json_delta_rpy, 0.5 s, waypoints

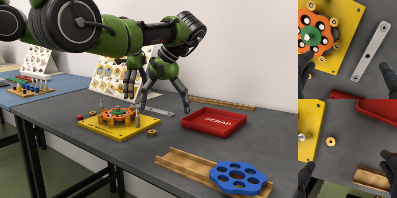R 435 -196 962, 0 1 -100, 42 -91 -1, 123, tips 0 -71 146, 12 69 146, -12 69 147. L 534 14 961, 1 0 -100, 96 30 0, 123, tips 0 71 146, 12 -70 146, -12 -69 146. Base. Camera -124 -647 1202, 71 65 -29, 67 -74 -4

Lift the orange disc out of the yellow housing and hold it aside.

{"right": {"position": {"x": 0.2, "y": 0.0, "z": -0.1}, "rotation": {"roll": 0.0, "pitch": -0.1, "yaw": 0.0}, "thumb": {"thumb_x": 0.0, "thumb_y": 0.5, "thumb_z": -0.1}, "index": {"index_x": 0.0, "index_y": 0.6, "index_z": -0.3}, "middle": {"middle_x": 0.0, "middle_y": 0.6, "middle_z": -0.3}}, "left": {"position": {"x": -91.0, "y": -4.2, "z": -10.2}, "rotation": {"roll": 0.3, "pitch": 0.5, "yaw": 21.8}, "thumb": {"thumb_x": 0.0, "thumb_y": -0.1, "thumb_z": 0.1}, "index": {"index_x": 0.0, "index_y": 0.1, "index_z": 0.1}, "middle": {"middle_x": 0.0, "middle_y": 0.5, "middle_z": 0.6}}}
